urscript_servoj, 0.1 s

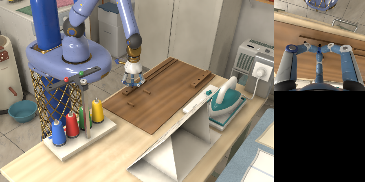R joints -36 27 -28 131 27 28 -86, 396 63 38, 0 0 -100, 31 95 0, 10, tips 0 -14 132, 11 7 133, -11 7 132. Torso joints 593. Base. Camera 1142 -930 916, -47 65 -59, 79 61 4
servoj([-0.6206, 0.4660, -0.4901, 2.2808, 0.4680, 0.4891, -1.5027])
rq_move(236)
set_thumb([0.000, -0.014, 0.132])
set_index([0.011, 0.007, 0.133])
set_middle([-0.011, 0.007, 0.132])
set_torso([0.593])
set_base([0.000, 0.000, 0.0000])

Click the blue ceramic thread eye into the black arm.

servoj([-0.6332, 0.4534, -0.5033, 2.2777, 0.4520, 0.5055, -1.4876])
rq_move(255)
set_thumb([0.000, -0.009, 0.129])
set_index([0.004, 0.002, 0.128])
set_middle([-0.006, 0.004, 0.128])
set_base([0.000, 0.000, -0.0001])
